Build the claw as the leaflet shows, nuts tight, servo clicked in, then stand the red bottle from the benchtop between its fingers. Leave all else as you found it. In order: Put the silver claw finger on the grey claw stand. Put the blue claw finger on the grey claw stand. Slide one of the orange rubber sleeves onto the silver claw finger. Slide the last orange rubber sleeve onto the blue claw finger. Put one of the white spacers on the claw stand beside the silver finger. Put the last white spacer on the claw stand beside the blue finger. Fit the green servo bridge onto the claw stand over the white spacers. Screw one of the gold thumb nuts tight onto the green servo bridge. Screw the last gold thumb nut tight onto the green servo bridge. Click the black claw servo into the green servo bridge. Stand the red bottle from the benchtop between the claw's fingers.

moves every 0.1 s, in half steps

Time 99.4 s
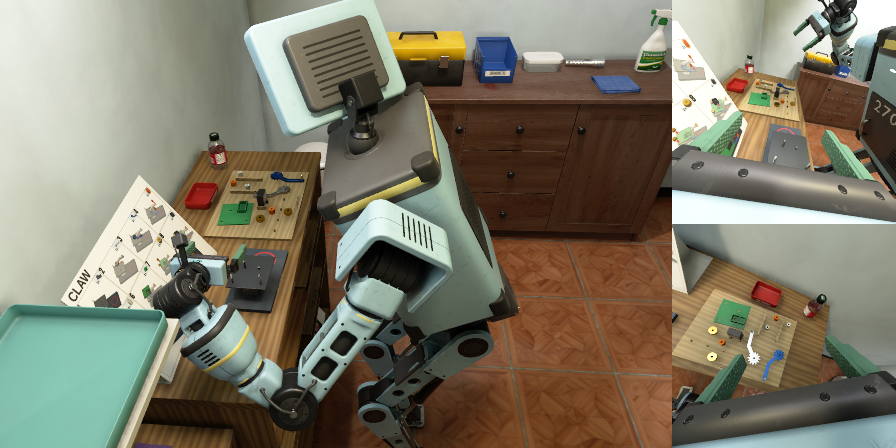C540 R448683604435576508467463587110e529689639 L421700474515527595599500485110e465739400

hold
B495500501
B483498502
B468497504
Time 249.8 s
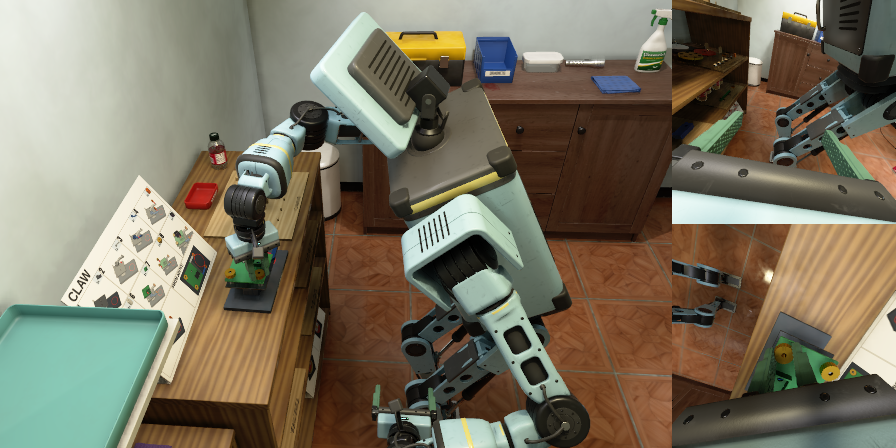C540 R441724474500600498409499458023e473665545 L523775426511527596599500488110e590734384

R495502504502604499500
R495502504502598499500
R495502504503562501500
R495502504501522502500
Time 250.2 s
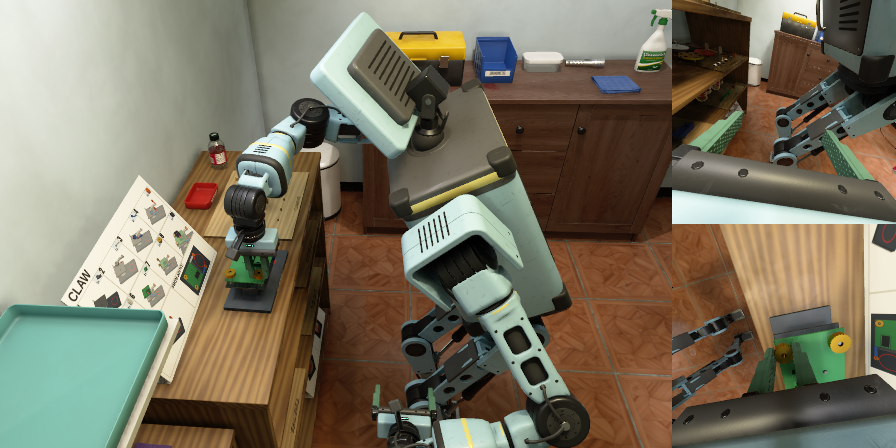C540 R441724474500600498401500513023e473663545 L523775426511527596599500488110e590734384

hold
hold
R497502503500500500515
R498500501500494500510
R500500500501456502500e499500498
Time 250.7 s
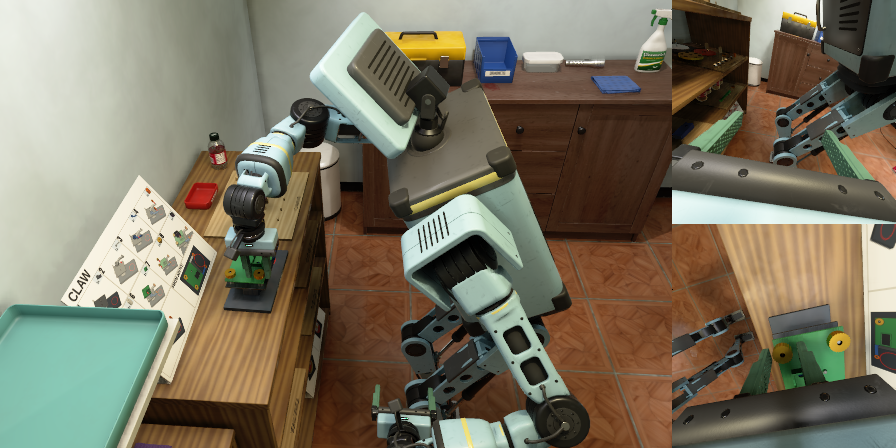C540 R441724475500600498401501513036e473663545 L523775426512527596599500488110e590734384

R501500497501416502500
R500500500500398500500e499504496
R498500501500396500500
R500500500500396500500
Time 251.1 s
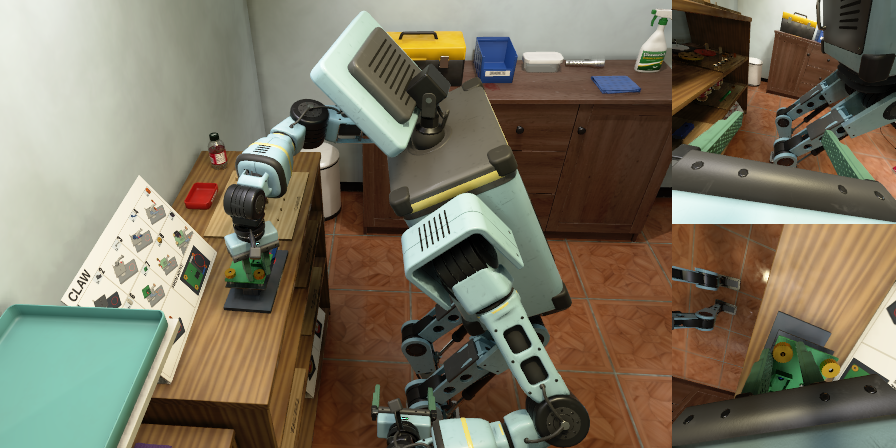C540 R441724474500600498411499454033e473664545 L523775426511527596599500488110e589734384

R502502499500396500500
R500498500500396500500
R500500500500396500500e500502500
R500500500500396500500
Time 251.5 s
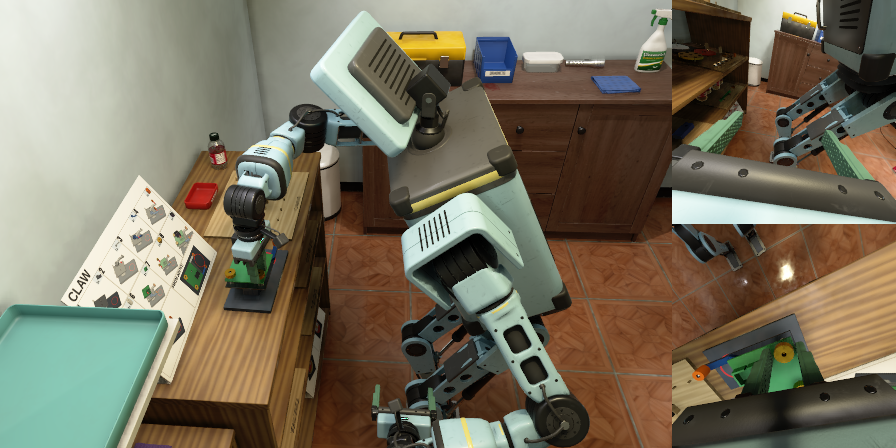C540 R441724474500600498479498402033e473667545 L523775426511527596599500488110e590734384

R500500500500394500500
R500500500500396500500
R498502501500396500500e500504500
R500500500500396500500
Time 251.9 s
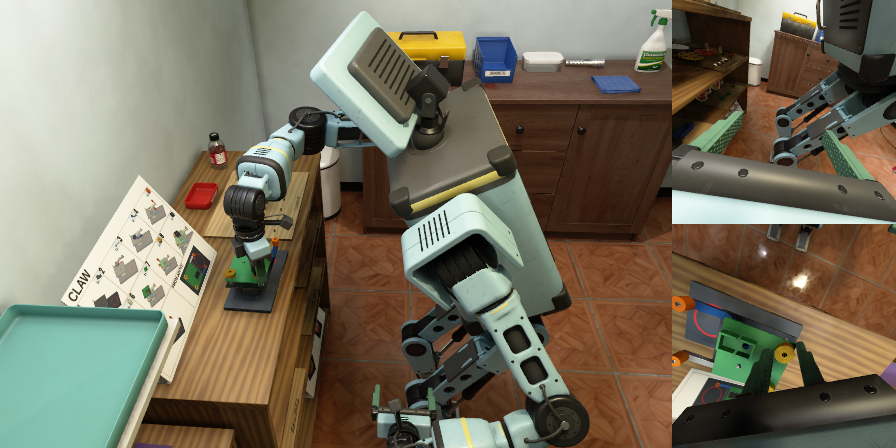C540 R441724474500600498555499416033e473668546 L523775426511527596599500488110e590734384

R500498500500396500500
R500500500500396500500
R500502500500396500500e501502502
R500500500500396500500
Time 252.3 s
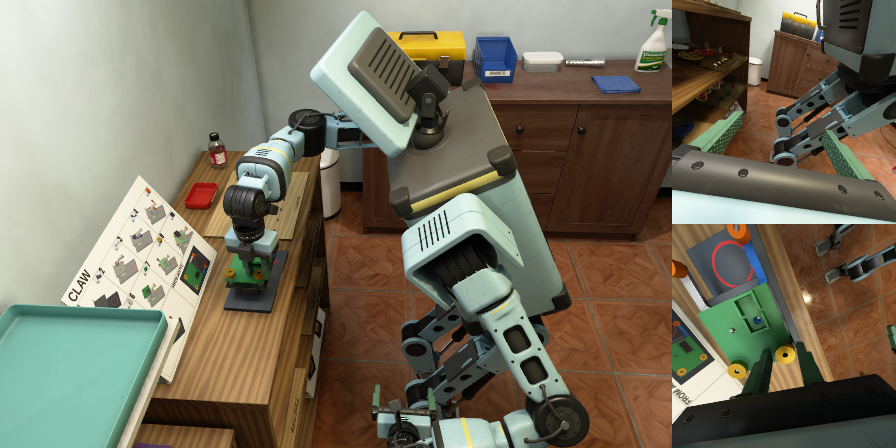C540 R441724475500600499598499479033e472670546 L523775426512527596599499488110e590734384

R500498500498396501500
R500500500498396501500
R498502501501396502500e499500498
R500500500501396502500
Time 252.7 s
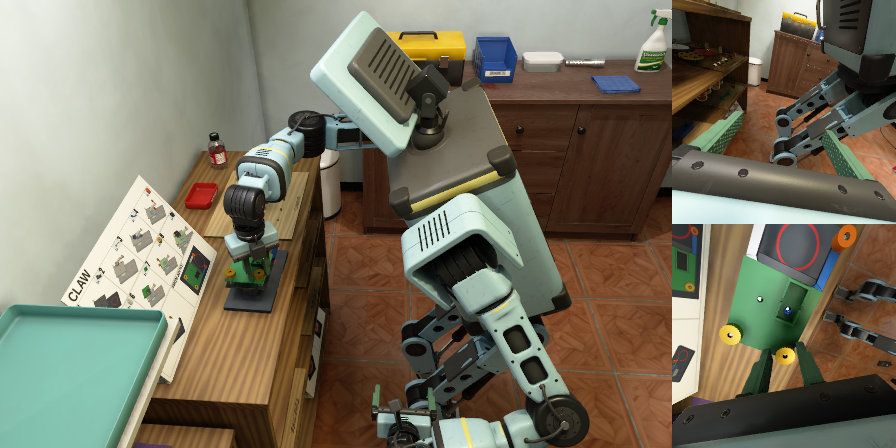C540 R441724475500600498589501546033e472671546 L523775426511527596599500488110e590734384

R502498499500396500500
R500500500500396500500
R498502501500396500500e500502500
R500502500500394500500
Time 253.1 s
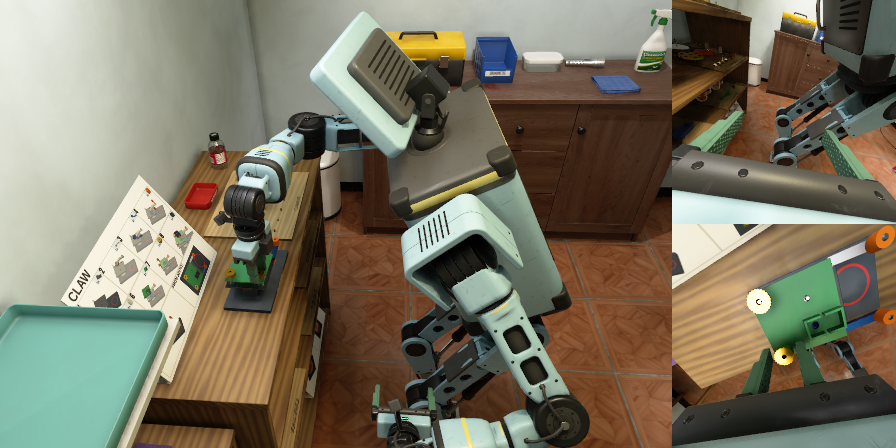C540 R441724475500600498521502598033e472672546 L523775426512527596599500488110e590734384

R500500500500394500500
R500500500500396500500e500502500
R500500500500396500500
R500498500500396500500
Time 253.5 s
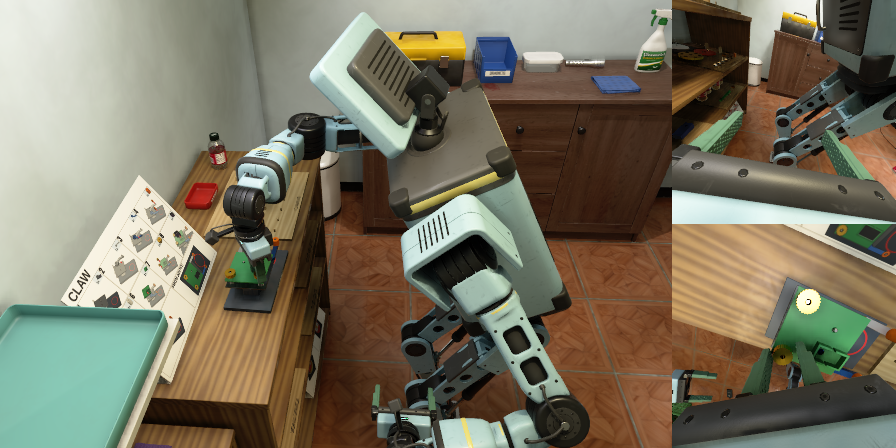C540 R441724475500600499445501584033e472673546 L523775426512527596599500488110e590734384

R500500500500404500500e501500502
R500500500498440501500
R500500500498478501500
R500500500500496500500
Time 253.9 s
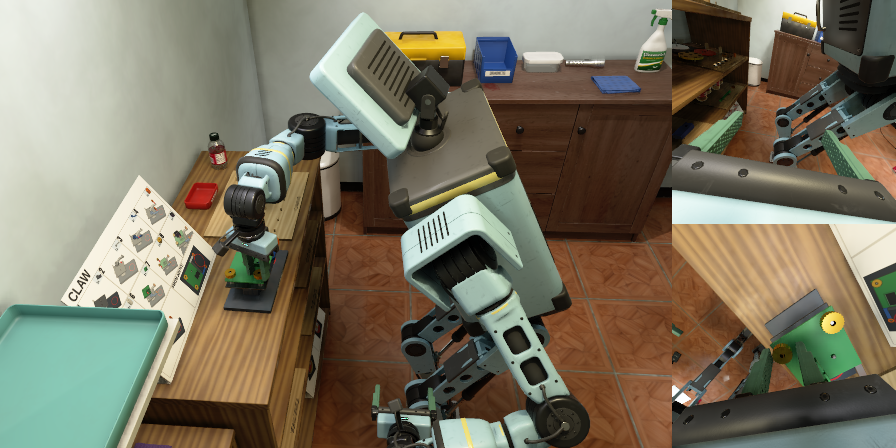C540 R441724475500600498413501550033e472673546 L523775426511527596599500488110e590734384

hold
hold
R502500499
R504500499500500500479
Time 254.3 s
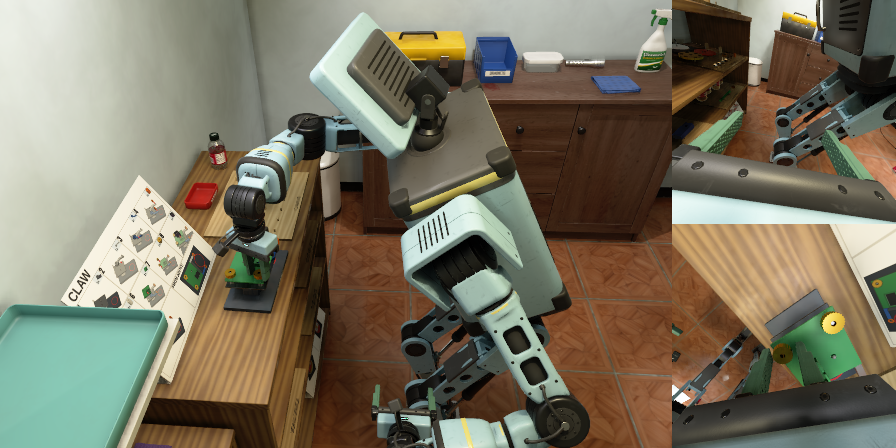C540 R441724475500600498413501550033e472673546 L523775426512527596599500488110e590734384

hold
hold
hold
R501500502500508500500
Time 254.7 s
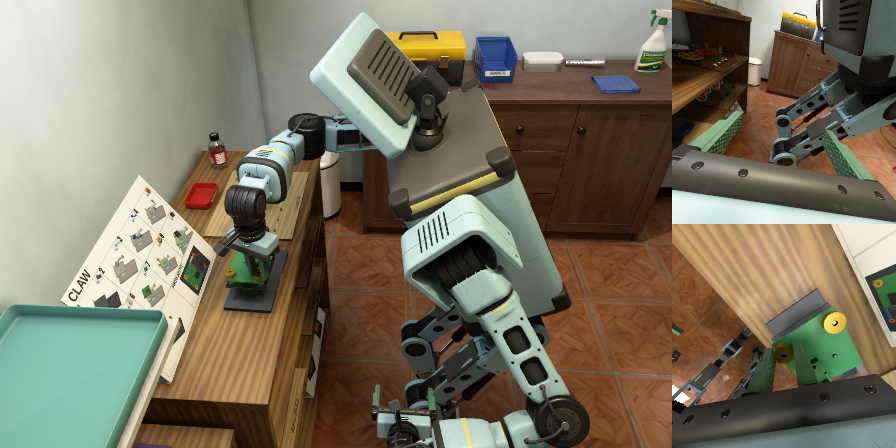C540 R441724474500600498413501550025e472673546 L523775426511527596599500488110e590734384

R500500500500544500500
R500500500500584500500
R500500500500602500500e500496500
R500500500500604500500
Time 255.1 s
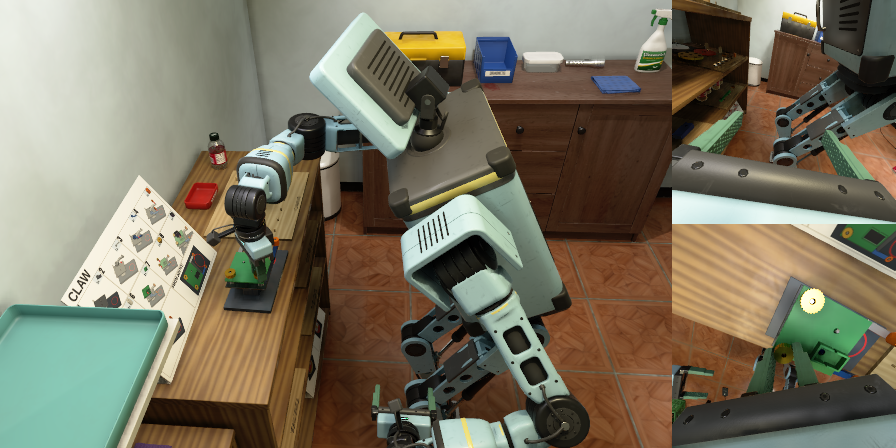C540 R441724474500600498458501591025e472673546 L523775426512527596599500488110e590734384

R500500500500604500500e500496500
R501500502500604500500
R500500500500604500500e500494500
R500500500499604498500
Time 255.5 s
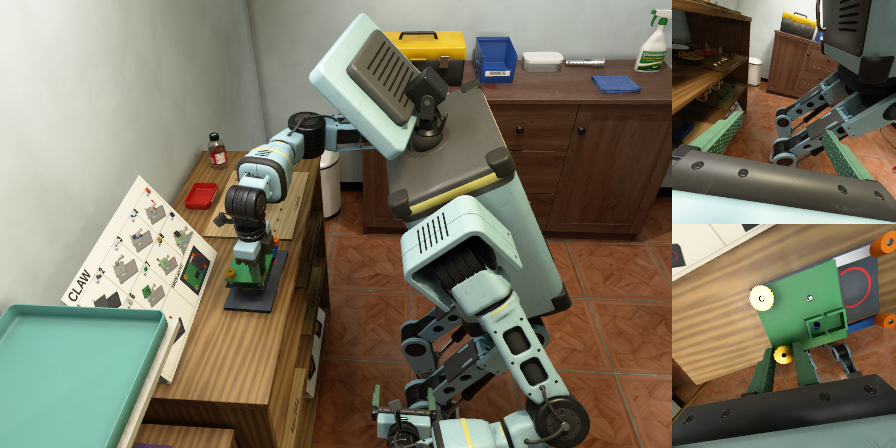C540 R441724474500600498534502594025e472672546 L523776426512527596599500488110e590734384

R500500500500604500500e501492497
R500500500500606500500
R501502502500606500500
R501502502500604500500e499492498
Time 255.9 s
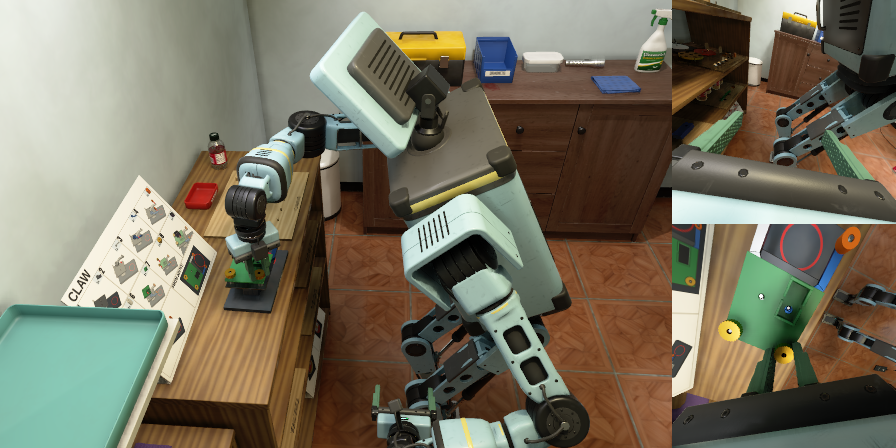C540 R441724474500600498591501542025e472671546 L523776426511527596599499488110e590734384

R501502502499604498500
R500502500500604500500
R500502500500604500500e501498502
R501502502499604498500
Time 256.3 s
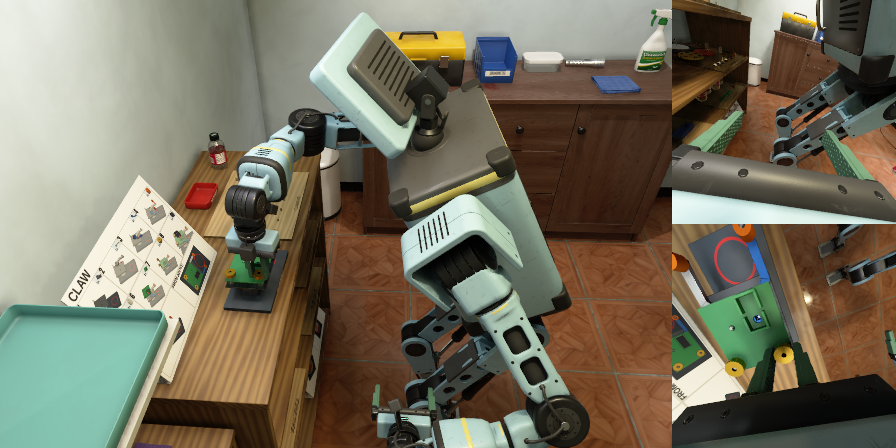C540 R441724474500600498597500475025e472670546 L523775426512527596599500488110e590734384

R501502502500604500500e500494500
R503502501500606500500
R503502501499606498500e501488496
R503502501499604498500
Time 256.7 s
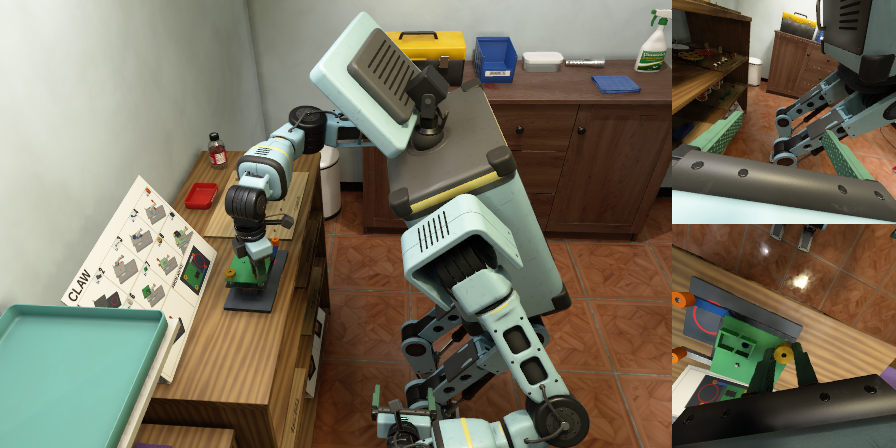C540 R441724474499600498541499409025e472668546 L523775426511527596599500488110e590734384

R503502501499604498500
R503502501499604498500
R502502499499604498500e502488499
R502502499499604498500
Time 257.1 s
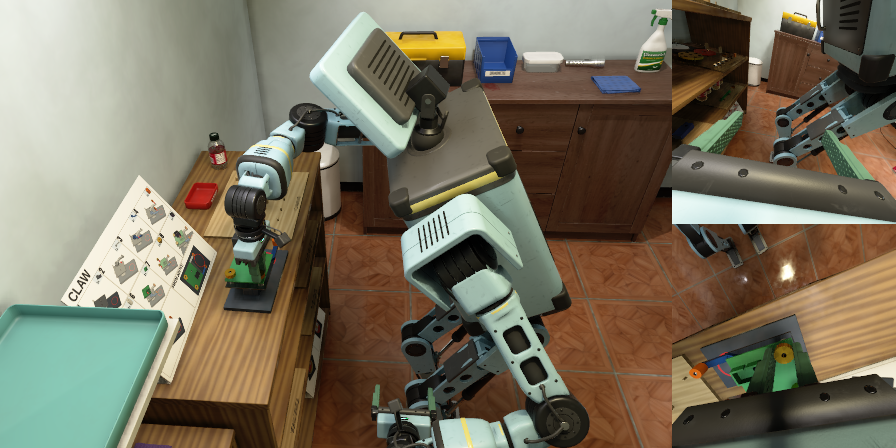C540 R441724474500600498465498406025e473666546 L523776426512527596599499488110e590734384

R502502499500604500500
R503502501500604500500
R503502501500604500500e502488499
R503502501500604500500
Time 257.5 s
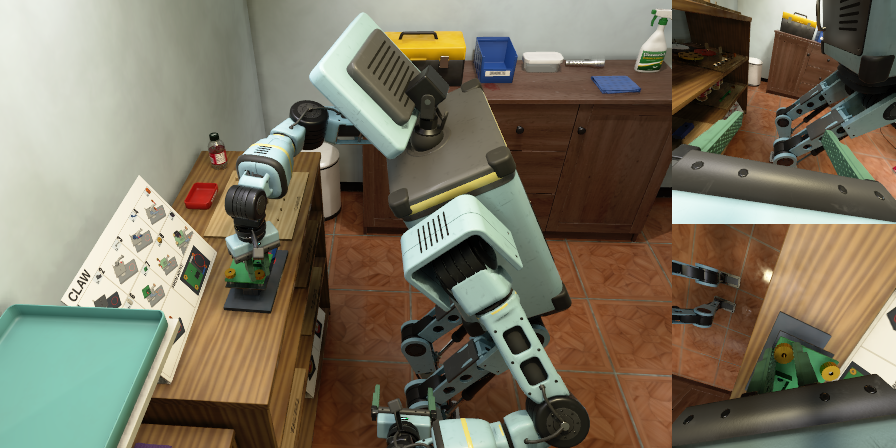C540 R441724474499600498409499459025e473665545 L523775426512527596599500488110e590734384

R502502499499604498500
R502502499499598498500e503488495
R502502499500562500500
hold
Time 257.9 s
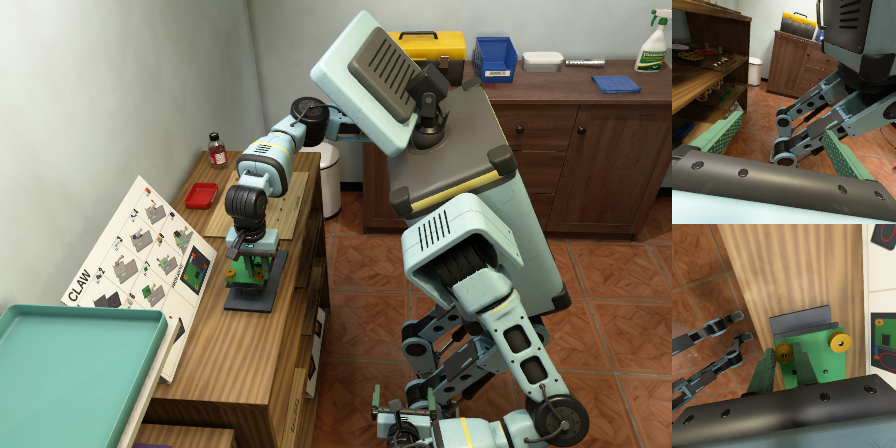C540 R441724474499600498401500514025e474662545 L523775426511527596599499488110e590734384

hold
hold
R500502500502500499514
R500502500502492499508
R500500500500456500500
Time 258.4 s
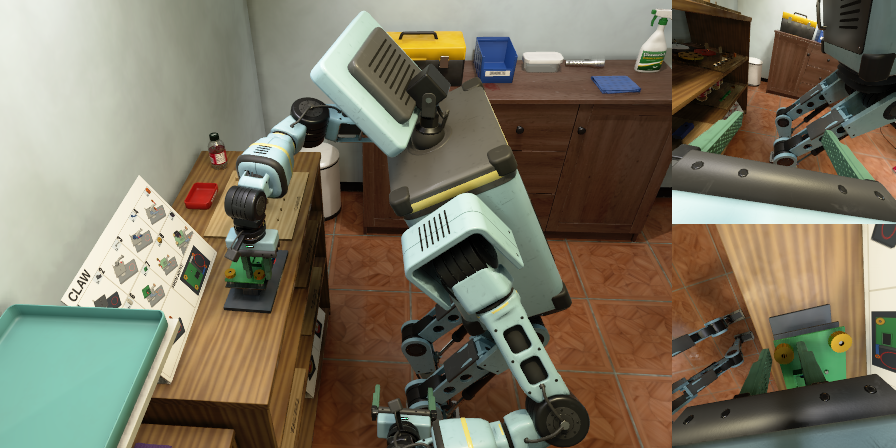C540 R441725474500600499401500512033e474663544 L523775426511527596599500488110e590734384

R500498500498416501500
R499500503500398500500
R500500500500396500500e498508501
R500500500500396500500
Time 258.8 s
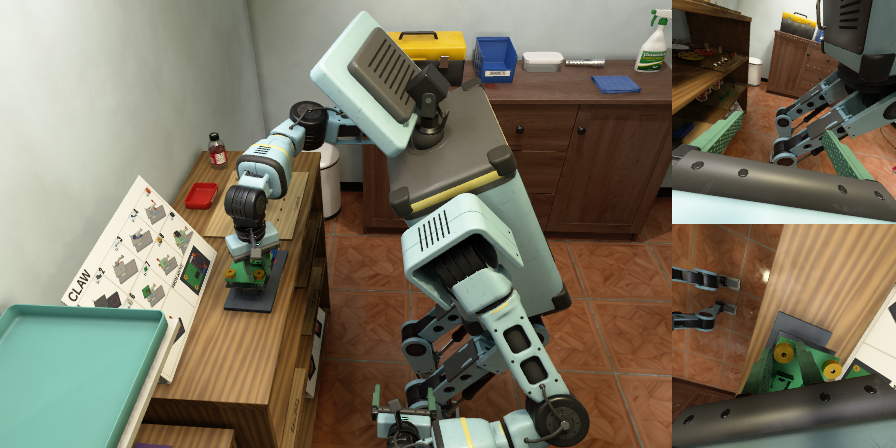C540 R441725474500600498416499446033e473665545 L523775426512527596599499488110e590734384

R500500500500396500500
R500498500500396500500e500504500
R500502500500396500500
R500500500500394500500
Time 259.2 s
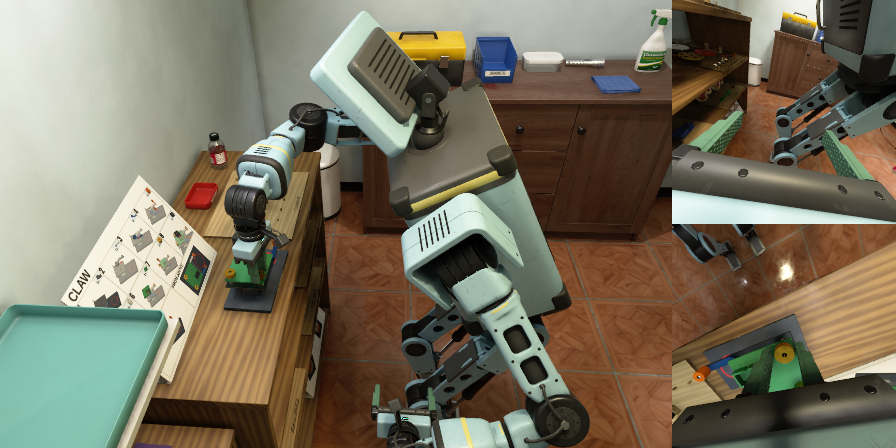C540 R441724474500600498479498402033e473667546 L523775426511527596599500488110e590734384

R500502500500396500500
R498500501500396500500e500502500
R500500500500396500500
R500498500500396500500
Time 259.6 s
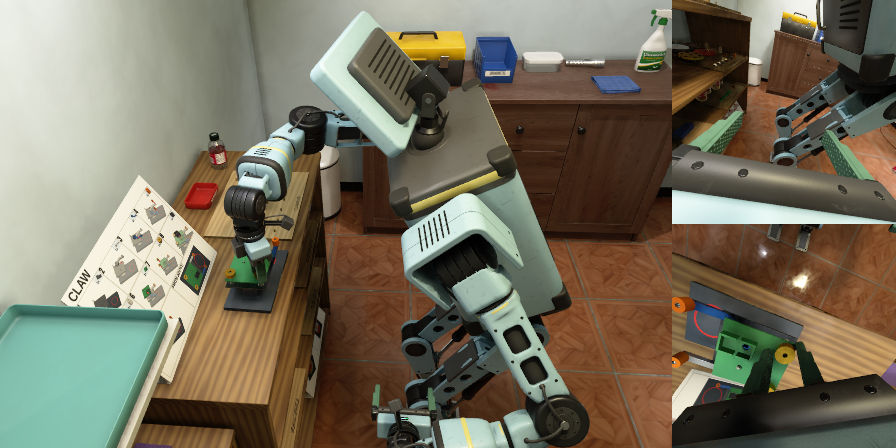C540 R441724474500600498554499416033e472668546 L523775426511527596599500488110e590734384

R500500500500394500500
R500500500500394500500e500502500
R500500500500396500500
R500500500500396500500
